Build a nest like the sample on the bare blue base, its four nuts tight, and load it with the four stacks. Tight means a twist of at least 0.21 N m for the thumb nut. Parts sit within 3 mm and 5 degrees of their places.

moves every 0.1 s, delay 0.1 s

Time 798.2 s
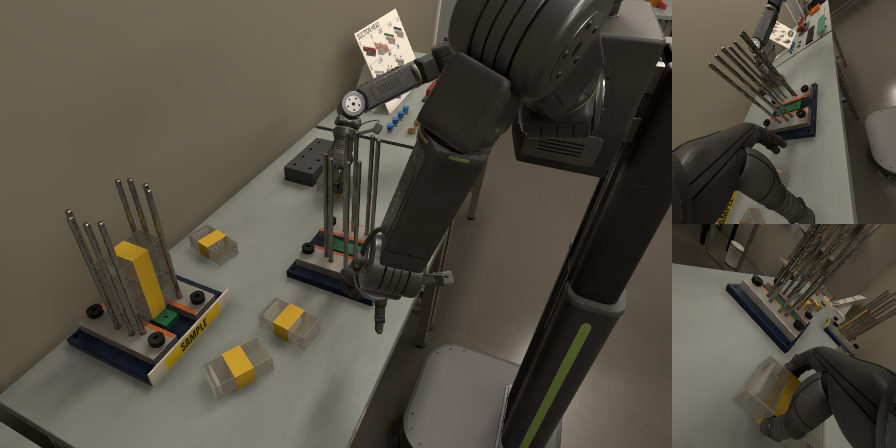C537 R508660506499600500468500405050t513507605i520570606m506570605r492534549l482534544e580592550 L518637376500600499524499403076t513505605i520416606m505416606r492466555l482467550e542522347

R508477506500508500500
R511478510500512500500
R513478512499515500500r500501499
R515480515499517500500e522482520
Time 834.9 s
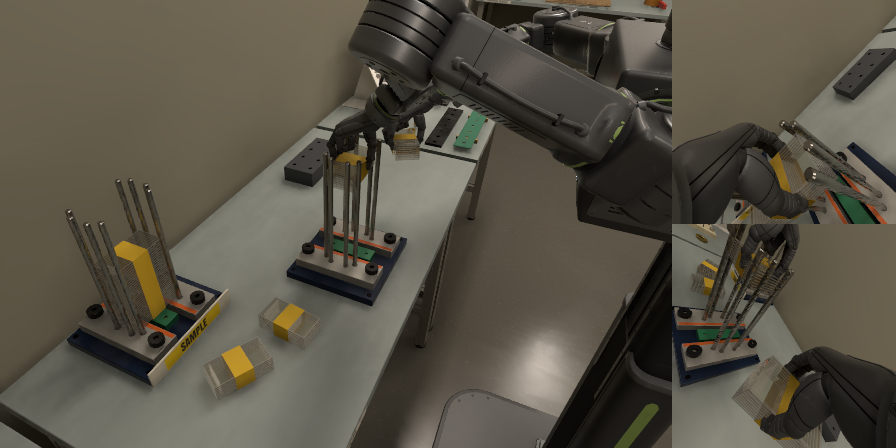C537 R543622487500600500400500493043t513510605i520566605m505566606r491536547l482535543e631570528 L512611446495600494590503457044t513493604i520438606m505437605r491464546l482465543e522530372

L501510498e500504504
L501507498
hold
Lt502480498i498511498
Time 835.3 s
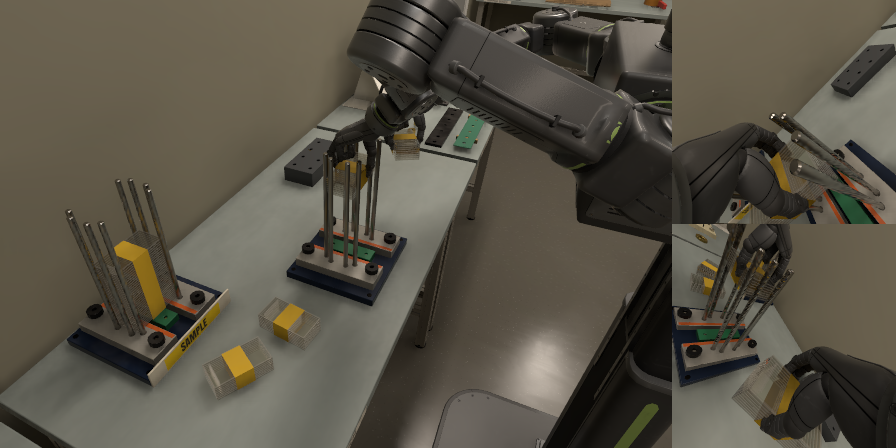C537 R543622487500600500400500493043t513510605i520566605m505566606r491536547l482535543e631570528 L512614446494600494590503457044t513493604i520438606m505437605r491464546l482465543e521532373

hold
hold
L500502499
L500505499
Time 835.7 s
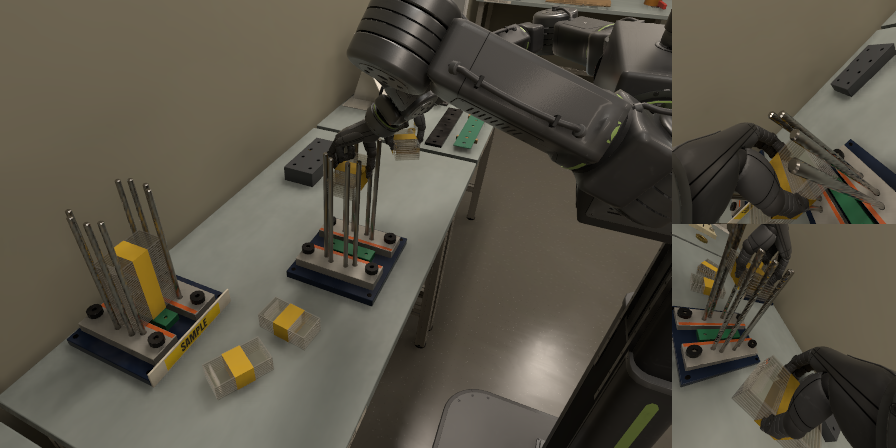C537 R543622487500600500400500493043t513510605i520566605m505566606r491536547l482535543e631570528 L512614446494600494590503457044t513493605i520438606m505437605r491464546l482465543e521532373

L501509499
L501512498
L501515499
L501518499
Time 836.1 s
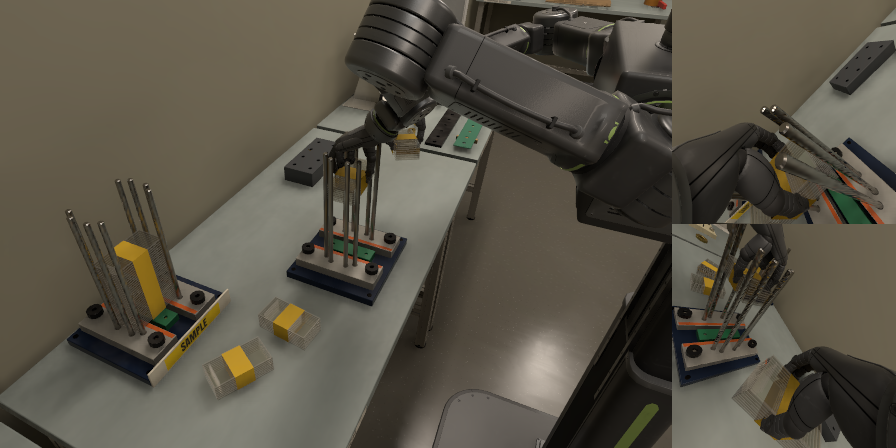C537 R543622487500600500400500493043t513510605i520566605m505566606r491536547l482535543e631570528 L512618446494600494590503457044t513493605i520438606m505437605r491464546l482465543e521534374

L502519499e494518504
L502519499e493523500
L502519498e493523500
L501520498e495520502
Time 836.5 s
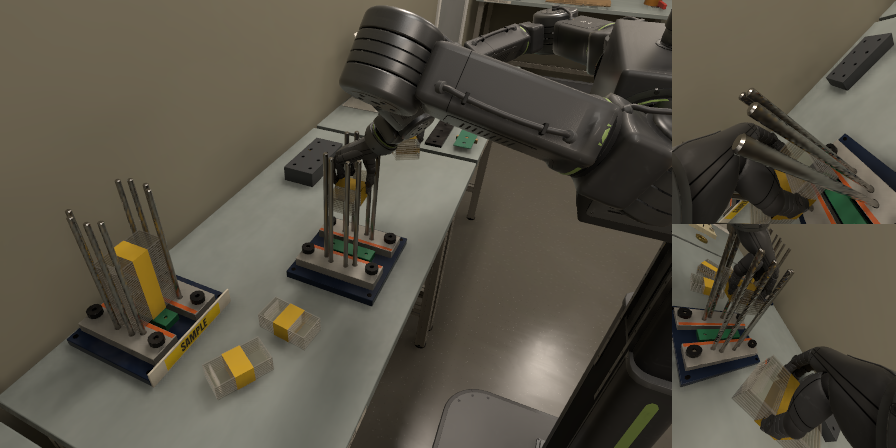C537 R543622487500600500400500493043t513510605i520566605m505566606r491536547l482535543e631570528 L512625446495600494590502457044t513493605i520438606m505437605r491464546l482465543e519540376

L501519497
L501517498
L500513498
L500509499
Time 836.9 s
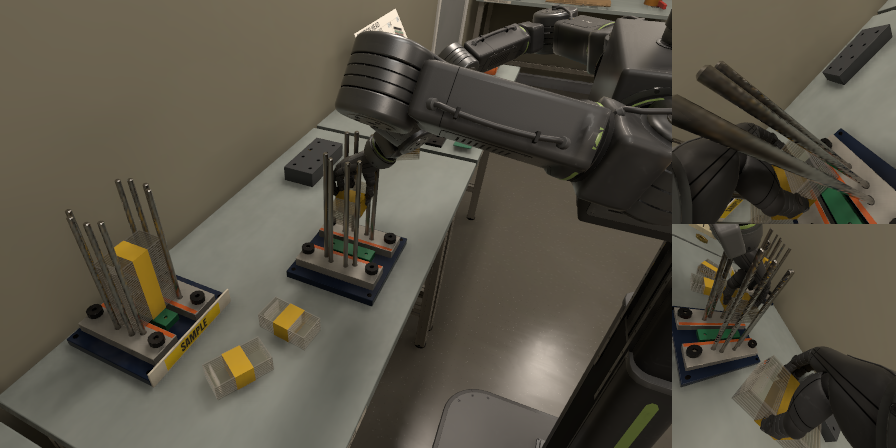C537 R543622487500600500400500493043t513510605i520566605m505566606r491536547l482535543e631569528 L512631446494600494590503457044t513493605i519438606m505437605r491464546l482465543e518546376

hold
hold
hold
Lt500480498m501509497
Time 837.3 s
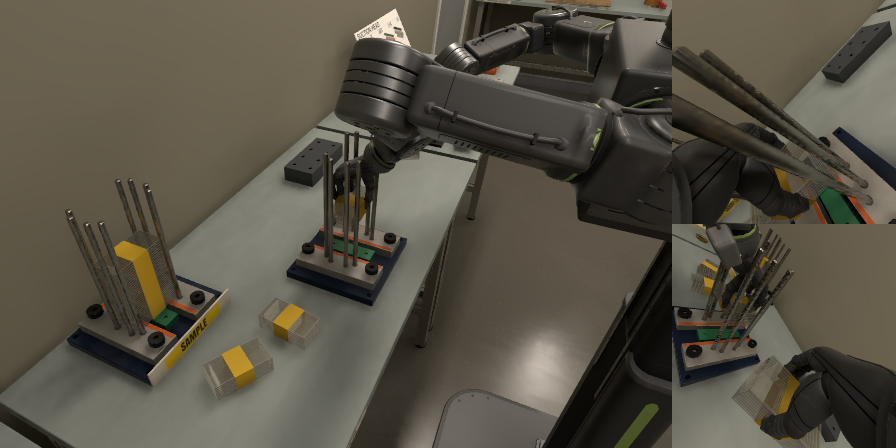C537 R543622487500600500400500493043t513510605i520566605m505566606r491536547l482535543e631570528 L512633446494600494590503457044t513493605i519438606m505437605r491464546l482465543e517548377

hold
hold
L500502498
L500505499
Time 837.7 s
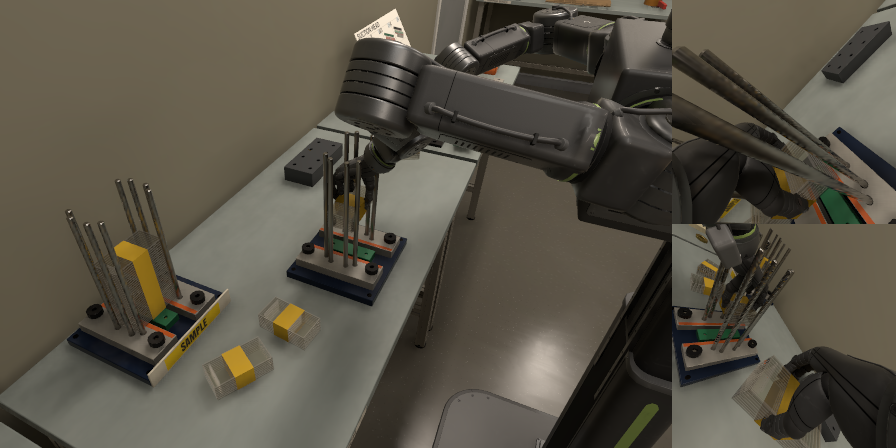C537 R543622487500600500400500493043t513510605i520566605m505566606r491536547l482535543e631570528 L512633446494600494590503457044t512493605i520438606m506437605r491464546l482465543e517548377

L500509499
L501513499e498515500
L501515499e497521498
L501517498e497522498
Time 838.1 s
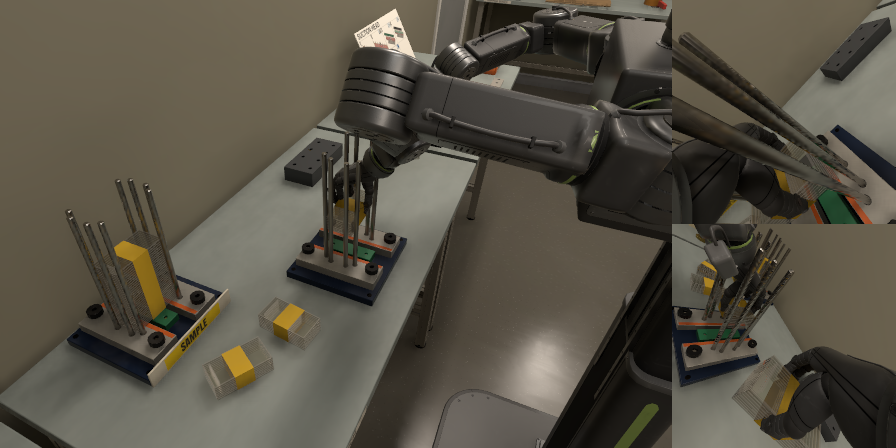C537 R543622487500600500400500493043t513510604i520566605m505566606r491536547l482535543e631570528 L512637446495600494590502457044t512493605i520438606m506437605r491464546l482465543e517550377

L501516499
L501516499t503480498i499510498m499509497
L501513499
L501509499
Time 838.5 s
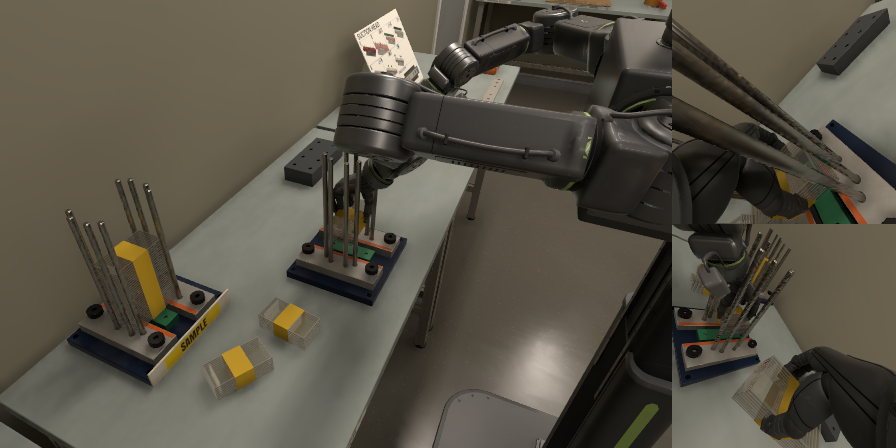C537 R543622487500600500400500493043t513510604i520566605m505566606r491536547l482535543e631569528 L512643446495600494590502457044t513494605i520438606m506437605r491464546l482465543e517557377

hold
Lt500480497i500511497m499508498
L500500498
hold
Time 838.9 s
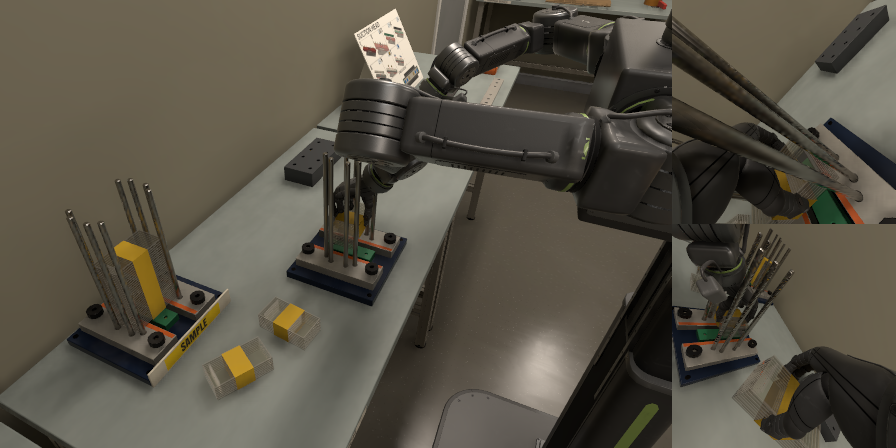C537 R543622487500600500400500493043t513510604i520566605m505566606r491536547l482535543e631569528 L512644446494600494590503457044t513494604i520438606m505437605r491464546l482465543e517559378

hold
hold
hold
L501501499t502480498m500508498
L501504498
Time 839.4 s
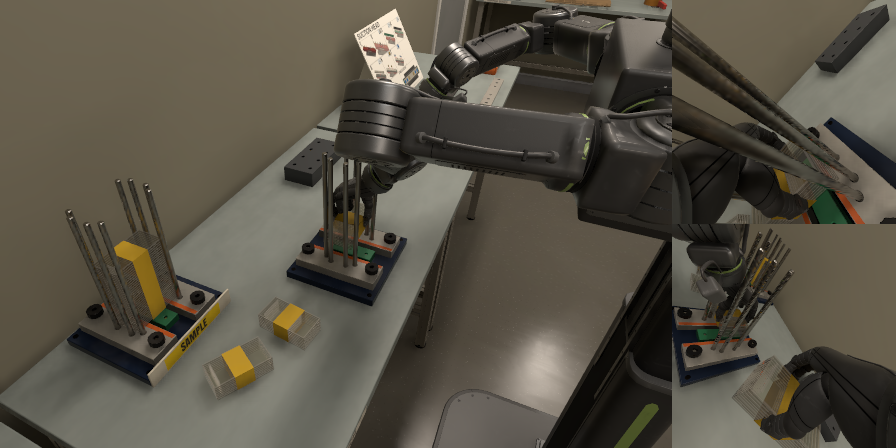C537 R543622487500600500400500493043t513510604i520566605m505566606r491536547l482535543e631569528 L512645446494600494590503457043t512493604i520438605m505437605r491464546l482465543e517559378

L501509499
L501513499e500515500
L501515499e500519499
L500516498e500520498
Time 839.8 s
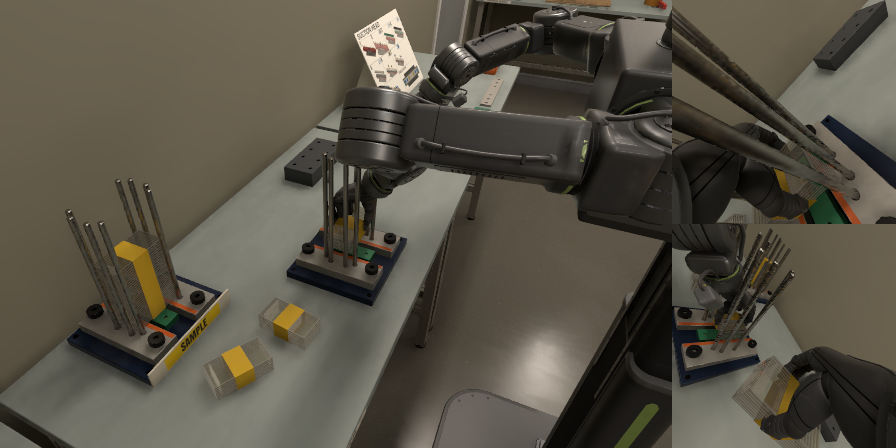C537 R543622487500600501400500493043t513510604i520566605m505566606r491536547l482535543e631570528 L512648446494600494590503457044t513494604i521438605m506437605r491464546l482465543e517561378

L500514498e500517497
L500513499e501513500
L501510499
L501508499
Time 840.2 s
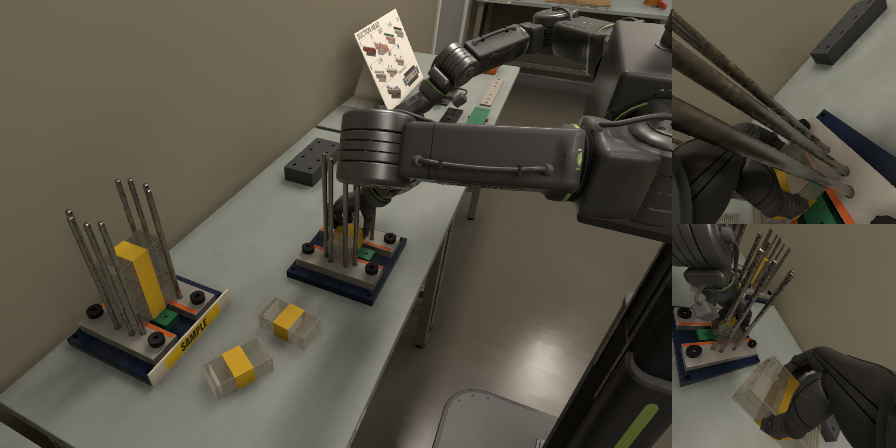C537 R543622487500600501400500493043t513510604i520566605m505566606r491536547l482535543e631570528 L512653446494600494590503457044t513494604i521438605m506437605r491464546l482465543e517567377

L501506499
L501505499t503480498i498511498e500510497
L501504499e500512495
Le500512494
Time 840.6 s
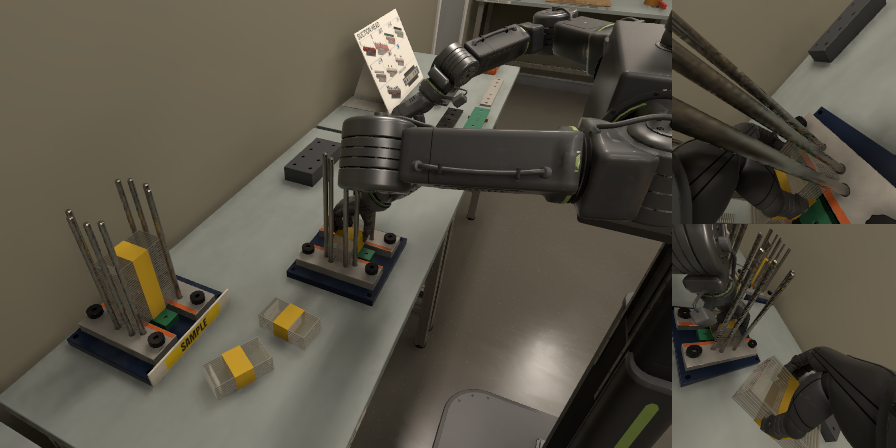C537 R543622487500600500400500493043t513510604i520566605m505566606r491536547l482535543e631570528 L512656446494600494590503457044t513494604i520438605m506437605r491464546l482465543e517570378

L500501499
hold
hold
hold
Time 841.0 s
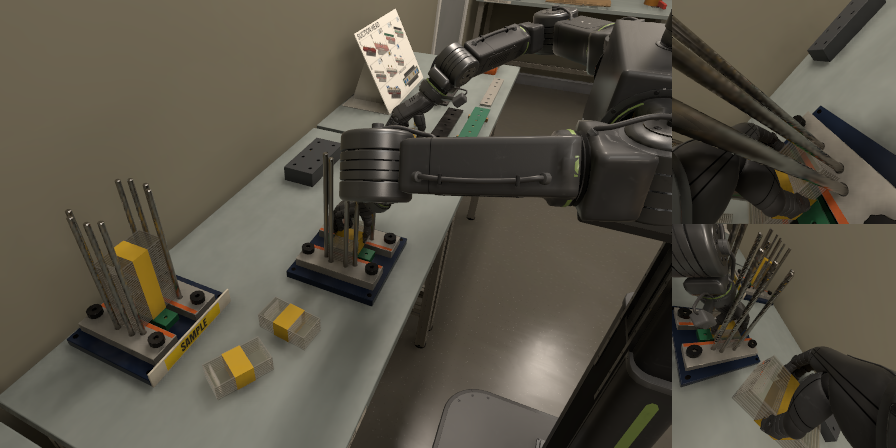C537 R543622487500600500400500493043t513510604i520566605m505566606r491536547l482535543e631570528 L512656446494600494590503457044t514493604i520438606m505437605r491464546l482465543e517573376

hold
hold
hold
L501500499t500480498
L501501499
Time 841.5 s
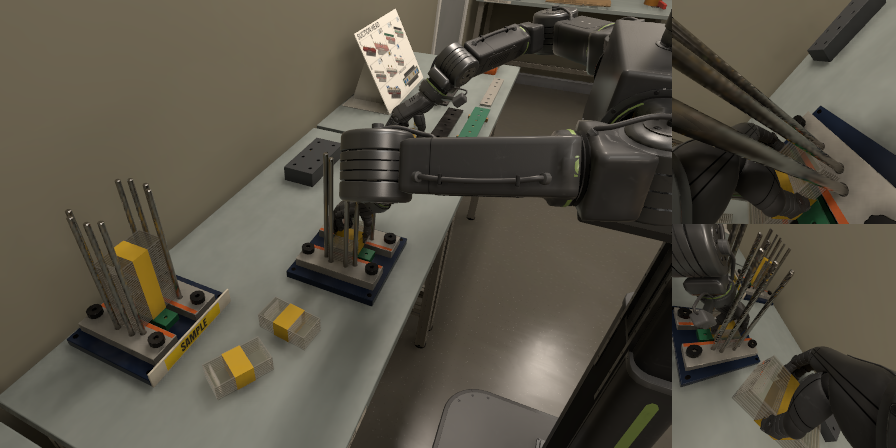C537 R543622487500600500400500493043t513510604i520566605m505566606r491536547l482535543e631570528 L512656446494600494590503457044t514493604i520438606m505437605r491464546l482465543e517573376

hold
hold
hold
hold
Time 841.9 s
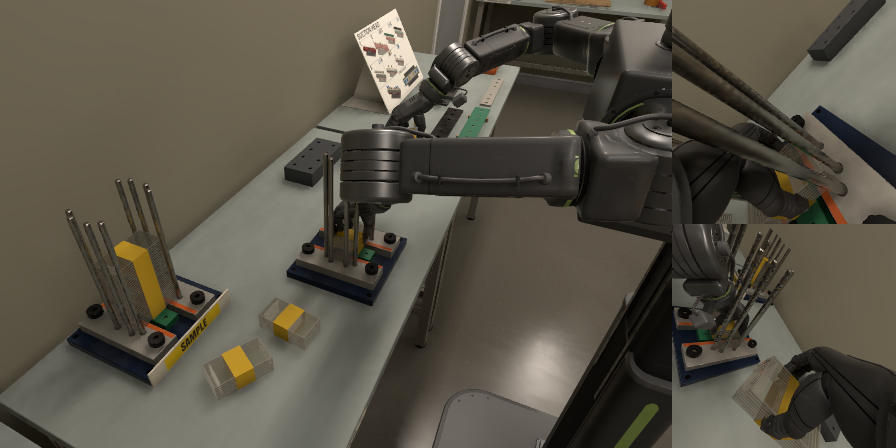C537 R543622487500600500400500493043t513510604i520566605m505566606r491536547l482535543e631570528 L512657446494600494590503457044t513493604i520438606m505437605r491464546l482465543e517573376

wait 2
Lt501485499i499509498m500506498
Lt500495500i500503500m500502500
Lt500501500i500499500m500499500
Lt500501500m500498500
Lt500502500i500498500m500498500
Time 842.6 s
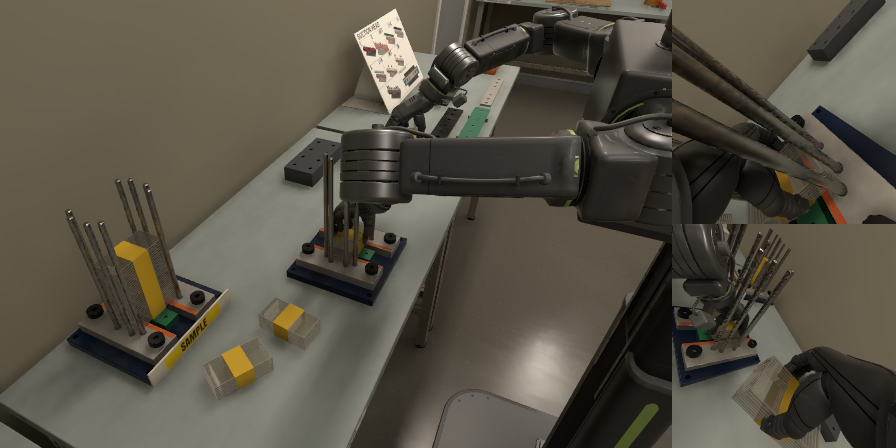C537 R543622487500600500400500493043t513510604i520566605m505566606r491536547l482535543e631570528 L512657446494600494590503457046t513495604i520437606m505436605r491464546l482465543e517573376

Lt500502500i500498500m500497500
Lt500505500i500493500m500493500r500501501l500501501
Lt500508500i500486500m500487500r500501504l500501504
Lt500511499i500483499m500484500r500501504l500501504
Lt500507500r500501505l500501504
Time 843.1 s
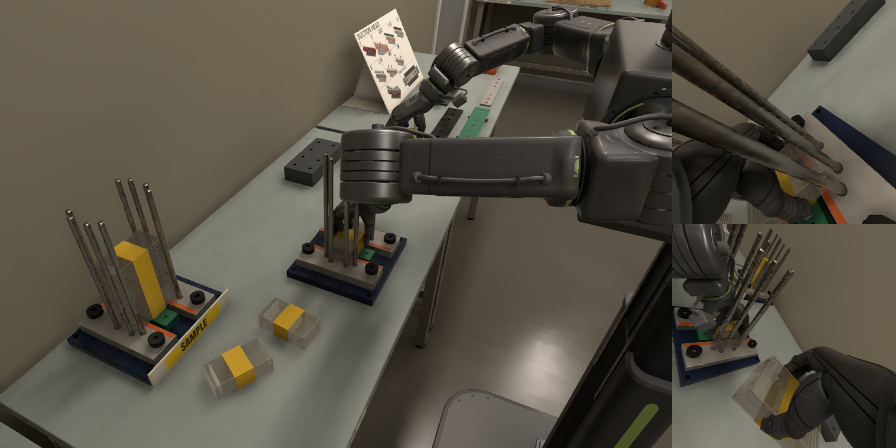C537 R543622487500600500400500493043t513510604i520566605m505566606r491536547l482535543e631570528 L512657446494600494590503457059t513501604i520429606m506428605r491465548l482466544e517573376

Lt499502500r500501505l500501504
Lt499498501i500498500
Lr500501503
hold
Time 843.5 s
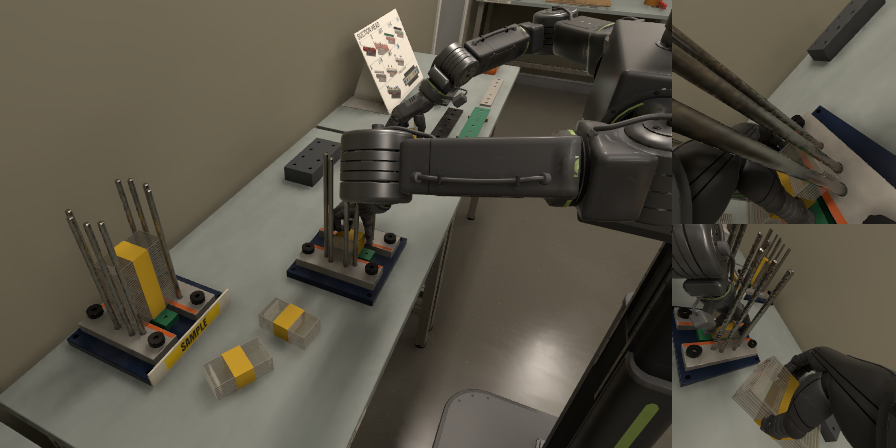C537 R543622487500600500400500493043t513510604i520566605m505566606r491536547l482535543e631570528 L512657446494600494590503457077t513507604i520417605m506417605r491466554l482467549e517573376

Lt500499500
hold
hold
hold
hold
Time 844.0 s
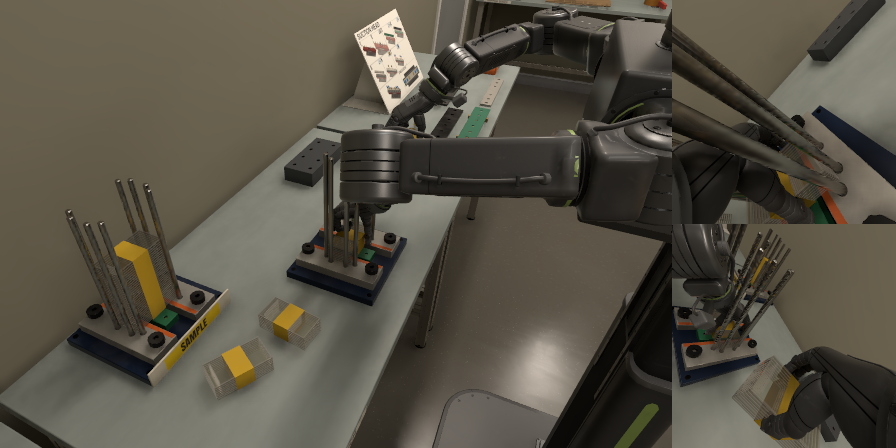C537 R543622487500600500400500493043t513510604i520566605m505566606r491536547l482535543e631570528 L512657446494600494590503457076t512505605i520416605m506417605r491467555l482467550e517573376

hold
R500503499 L500498499
R499508500 L501496498
R498516502 L501491498
R497523504 L501487498
R496528504 L500482499
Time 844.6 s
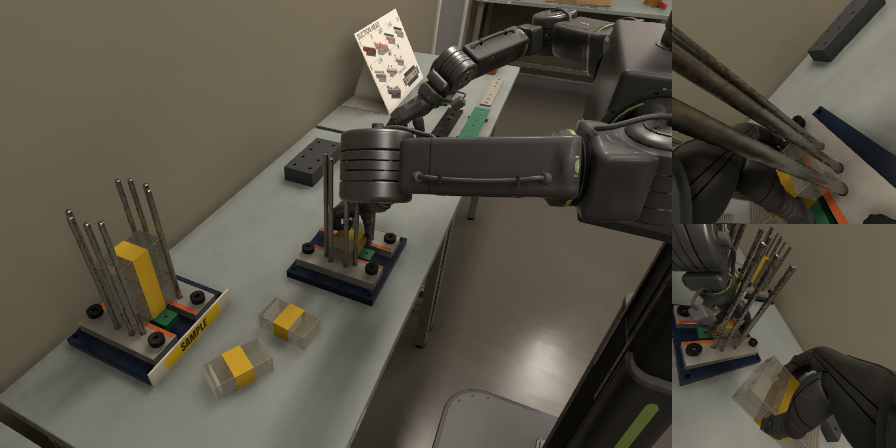C537 R542624488500600500400500493043t513510604i520566605m505566606r491536547l482535543e630571528 L512656446494600494590503457076t512505605i520416605m506417605r491467555l482467550e517572376

R495530503 L501479499
R495531503 L501475498
R495532504 L500471498e497480495
R495532504 L500467499e497477495
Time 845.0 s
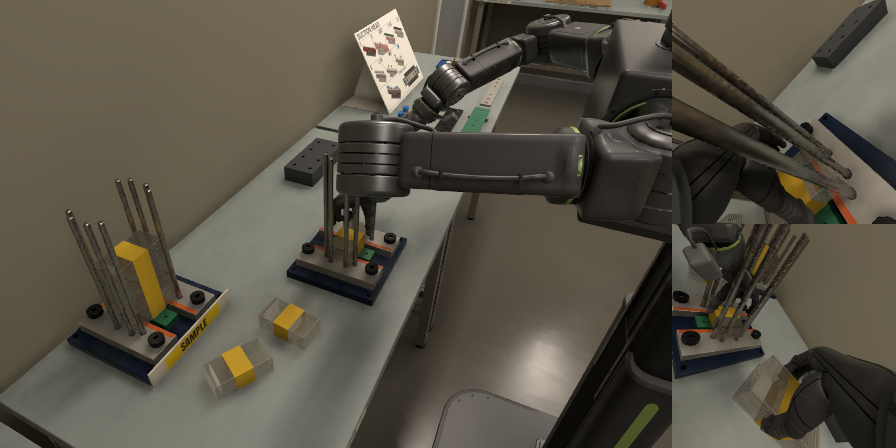C537 R541635490500600500400500493043t513510604i520566605m505566606r491536547l482535543e629575527 L512649446494600494590503457076t512505605i520416605m506417605r491467555l482467550e516569374

R495532503e490512496 L500464500e498476495
R495532503 L500463500e499473496
R495531503 L501462499e501465499
R495532504 L501463498e502465499
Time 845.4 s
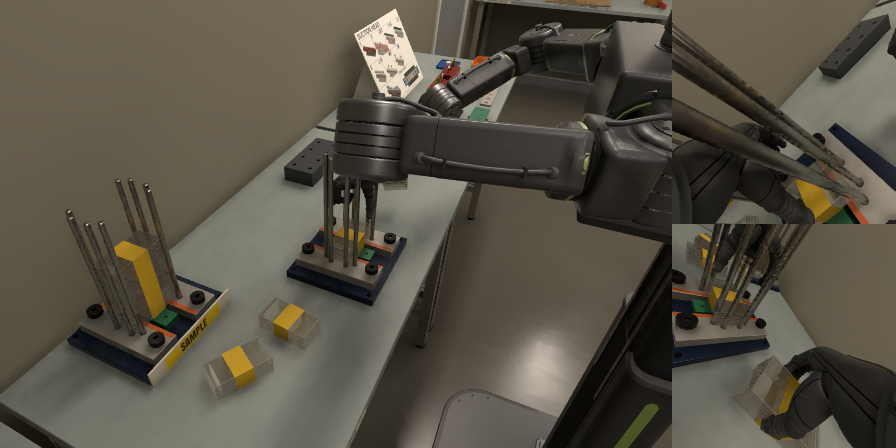C537 R538646491500600500400500493043t513510604i520566605m505566606r491536547l482535543e626579526 L512637446494600495590503457076t512505605i520416605m506416605r491467555l482467550e515560373

R494531505500500500500 L502463498e503467498
R495528504 L502463499e505465498
R496523502 L501464499e507465498
R499517500 L500463499e507469496
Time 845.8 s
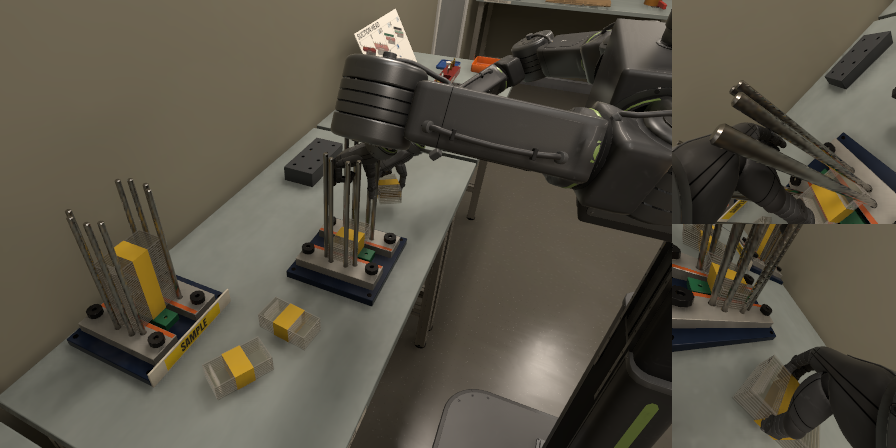C537 R536657493500600500400500493043t513510604i520566605m505566606r491536547l482535543e622584524 L512625446494600495590503457076t512505605i520416605m506416605r491467555l482467550e516548372

R500512499 L501464498e506474494
R501509499 L501463498e508470496
R501508499 L500464498e510468496
R501508498 L500464499e510472495
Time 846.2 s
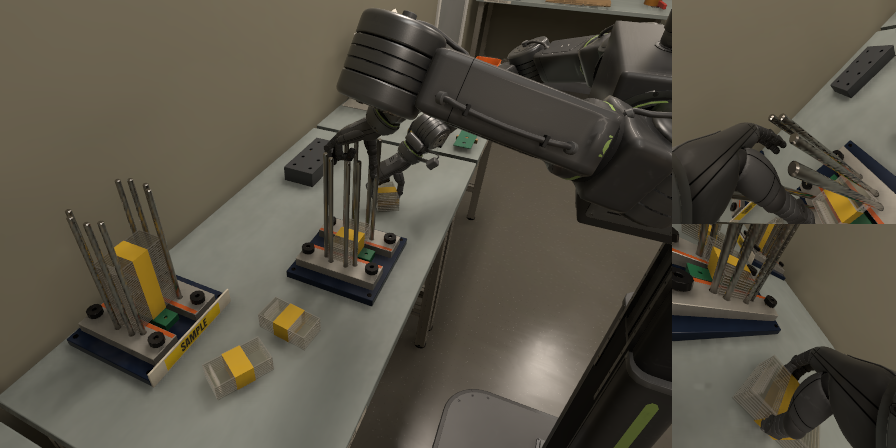C537 R536663494500600500400500493043t513510604i520566605m505566606r491536547l482535543e621587523 L512612446494600495590503457076t512505605i520416605m506416605r491467555l482467550e519537371

R500507498 L500464500e508478494
R500505498 L501465499e507481493
R500503499 L501467498e509479494
L501474498e510480496
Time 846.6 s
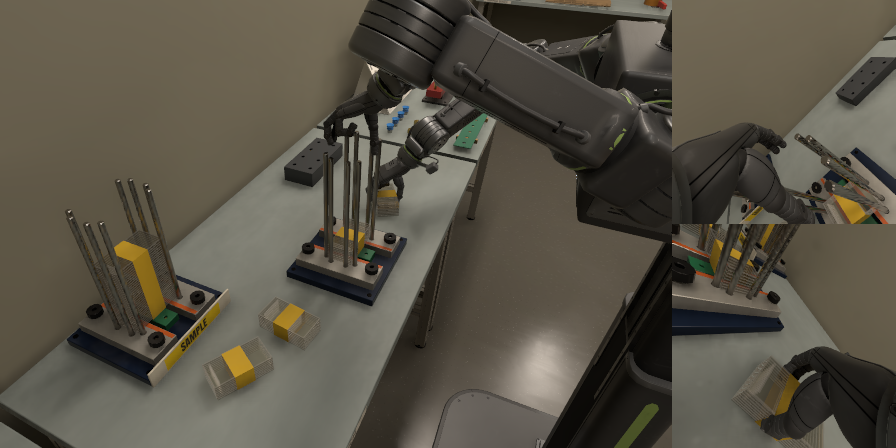C537 R536665493500600500400500493043t513510604i520566605m505566605r491536547l482535543e621588522 L512600446494600495590503457076t512505605i520416605m506416605r491467555l482467550e522528369

L501481499e509483499
R501500499 L501490499e506490500
hold
hold
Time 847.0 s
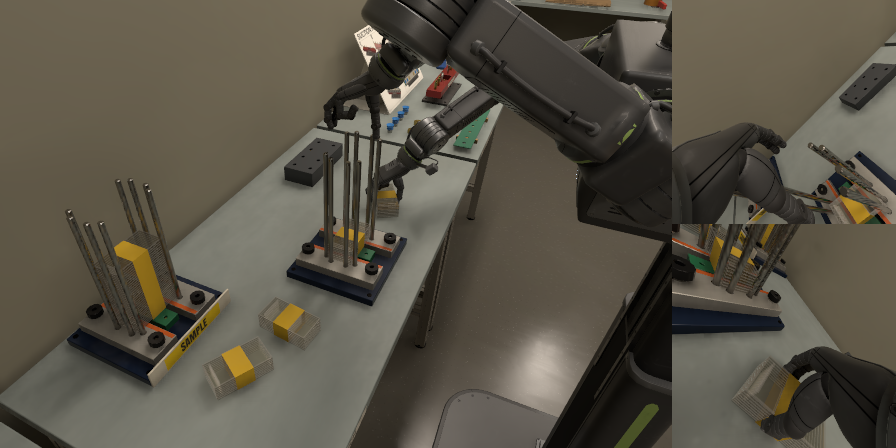C537 R536666493500600500400500493043t513510604i520566605m505566605r491536547l482535543e621588522 L512593446494600494590503457076t512505605i520416605m506416605r491467555l482467550e525522368

hold
Rt501514498i499493499m500492498 L499499494500501500500
Rt500505500i500498500m500497500 L497498487501502499500
Rt500499500i500501500m500501500 L493497476501503499500
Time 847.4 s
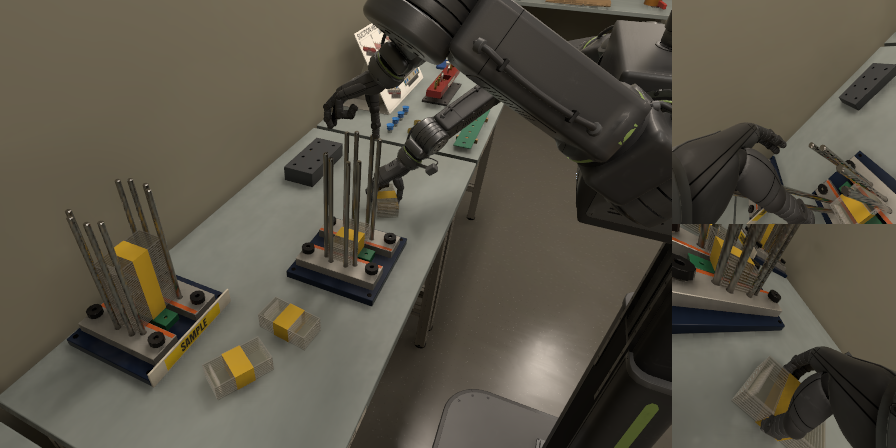C537 R536666494500600500400500493044t513509604i520566605m505566605r491536547l482535543e621588522 L512592446494600494590503457076t512505605i520416605m506416605r491467555l482467550e525522367

Rt500499500i500502500m500502500 L490497465501504498500
Rt500499500i500502500m500502500 L488497454501506498500e497504447
R500499498t500498500i500502500m500503500 L486497447502507497500e500507437
Rt500495500i500506500m500506500r500499501l500500501 L485498443502507497500e503511433
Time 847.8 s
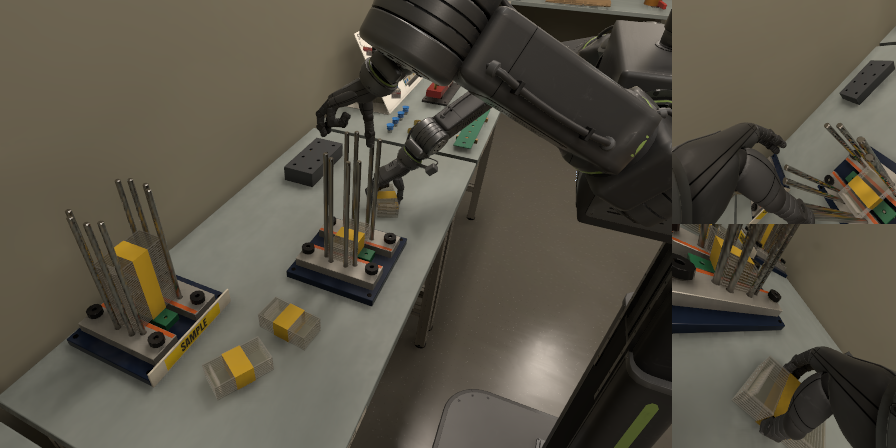C537 R536666494500600500400500493048t513507605i520568605m505568606r491536547l482535543e621589522 L508591434496600496588502452076t512505605i520416605m506416605r491467555l482467550e524523354

Rt500491500i500511500m500511500r500499504l500499504 L483499443502507497500e506516433
Rt500492500i500511500m500510500r501498505l500499504 L481503446501508498500e509521437
Rr501498505l500499504 L478508450501509498500e509530442
Rr500499504l500499504 L475515454500510498500e508537448
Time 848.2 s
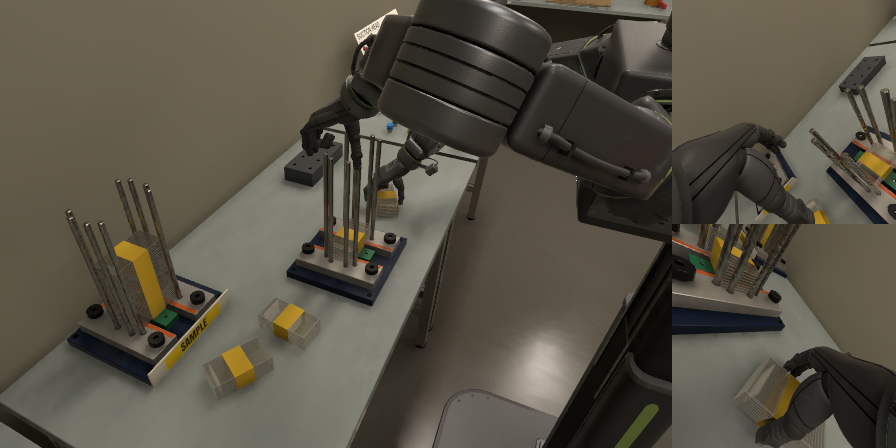C537 R536666493500600500400500493068t513499605i520579606m505579606r492534551l482534546e620588522 L502592415499600499583500444076t512505605i520416605m506416605r491467555l482467550e526527331

Rr500500503 L472521456500510499500e508538456
L471526458500511500500e509540462
Rr500500501 L470528459500511500500e511536468
L469529459500511500500e511530475
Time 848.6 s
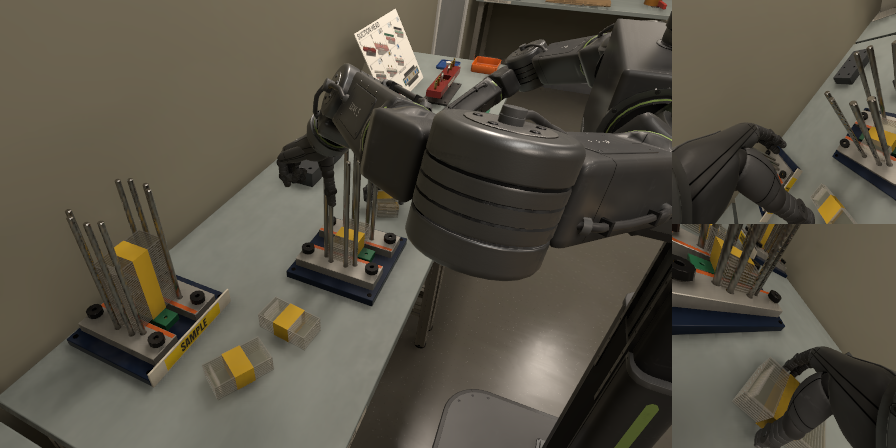C537 R536666493500600500400500493070t513498605i520581606m505580606r492534555l482533550e620588522 L492599400500600500575499434076t512505605i520416605m506416605r491467555l482467550e529540314

L468529460500511501500e510527480
L469528462500511501500e508524484
L470529463499510501500
L473530466499509501500
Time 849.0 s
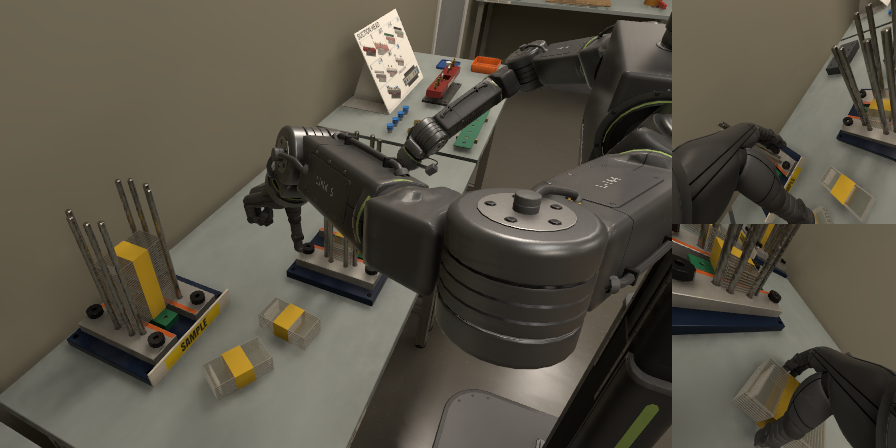C537 R536666493500600500400500493070t513498605i520581606m505580606r492534555l482533550e620588522 L481609386501600500565499424076t512505605i520416605m506416605r491467555l482467550e533551305

L476532470500508501500
L481533476500506501500
L485533482500504501500
L489534488
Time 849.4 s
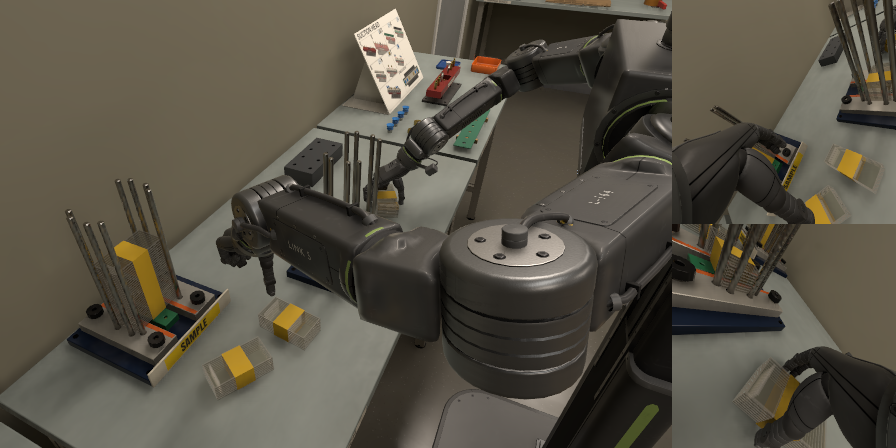C537 R536666493500600500400500493070t513498605i520581606m505580606r492534555l482533550e620588522 L473621376500600500558500419076t512505605i520416605m506416605r491467555l482467550e534556304

L493535492
L495535493
L495535494
L494535494
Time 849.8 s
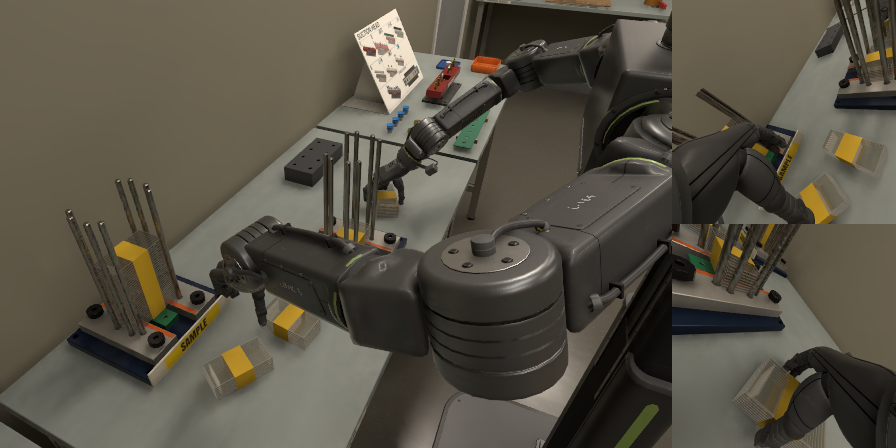C537 R536666493500600500400500493070t513498605i520581606m505580606r492534555l482533550e620588522 L470633373500600499557499418076t512505605i520416605m506416605r491467555l482467550e532560306

L494536495500500500500e489512514
L494535496
L494534496
L495531496
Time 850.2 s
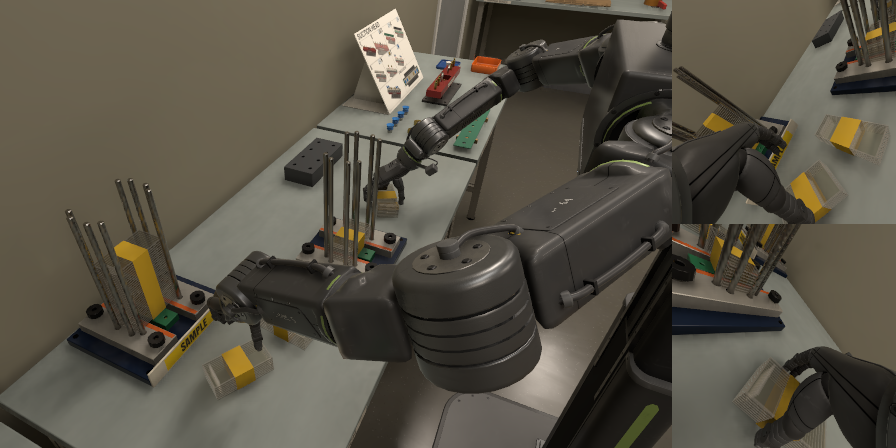C537 R536666493500600500400500493070t513498605i520581606m505580606r492534555l482533550e620588522 L467646372500600500557499418076t512505605i520416605m506416605r491467555l482467550e529564310

L495526496
L496519496
L498513497
L500507498
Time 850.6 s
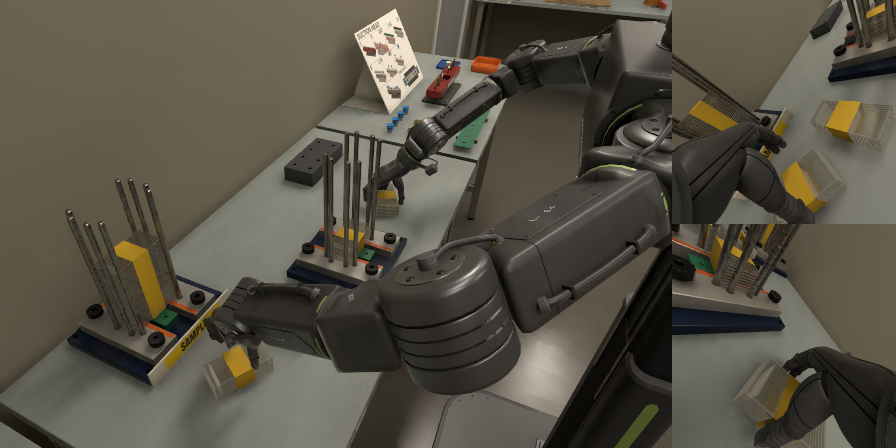C537 R536666493500600500400500493070t513498605i520581606m505580606r492534555l482533550e620588522 L465655370500600499557499418076t512505605i520416605m506416605r491467555l482467550e527570313

hold
L501500500
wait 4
R501500501 L502499501
L502499502
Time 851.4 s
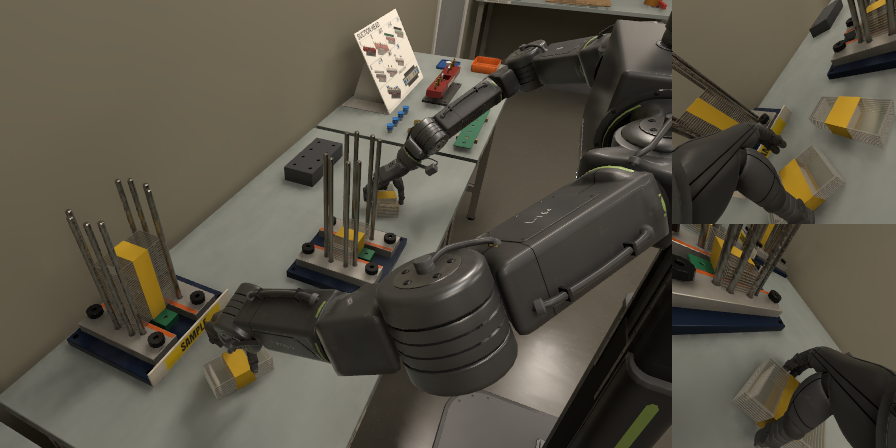C537 R536666493500600500400500493070t513498605i520581606m505580606r492534555l482533550e620588522 L465656370500600499557499418076t512505605i520416605m506416605r491467555l482467550e527571313

hold
R502499500
hold
hold
R502500500500501500500
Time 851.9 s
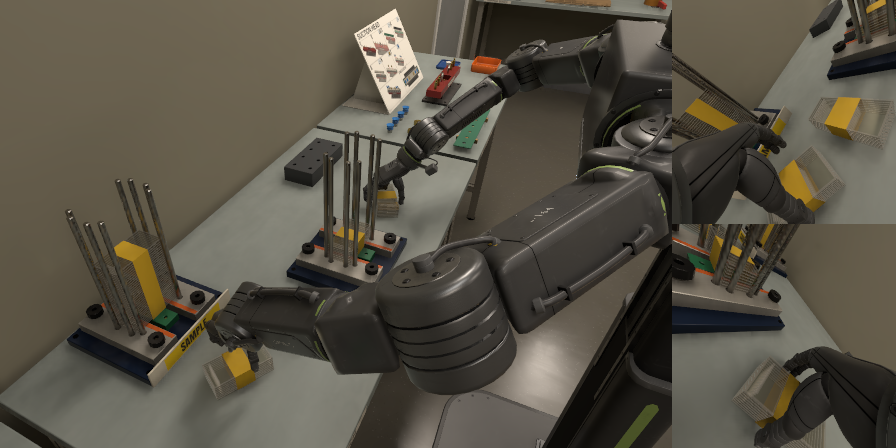C537 R536666493500600500400500493070t513498605i520581606m505580606r492534555l482533550e621588522 L465656370500600499557499418076t512505605i520416605m506416605r491467555l482467550e527571314

R503500499
hold
hold
hold
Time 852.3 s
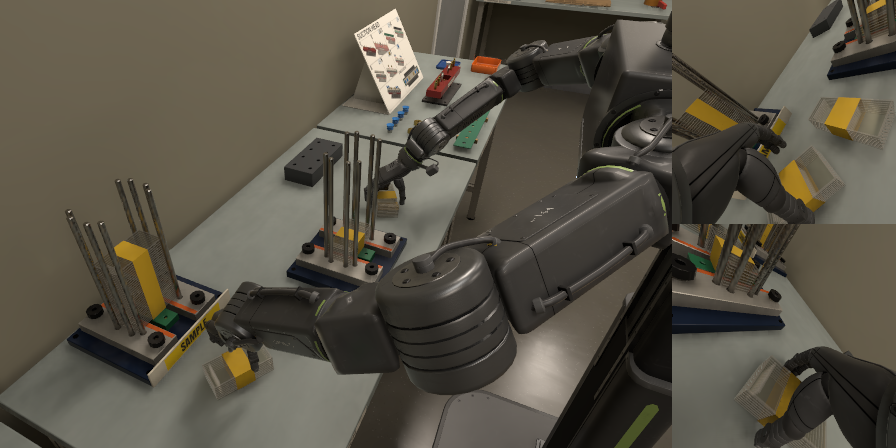C537 R536666493500600500400500494070t513498605i520581606m505580606r492534555l482533550e621589522 L465656370500600499557499418076t512505605i520416605m506416605r491467555l482467550e527571314

Rt500503500i500498500m501498500
Rt500505500i500496500m501496500
Rt500505500i500496500m500496500
Rt500505500i500496500m500495500
Rt500505500i500496500m500495500
Rt500505500i500496500m500495500
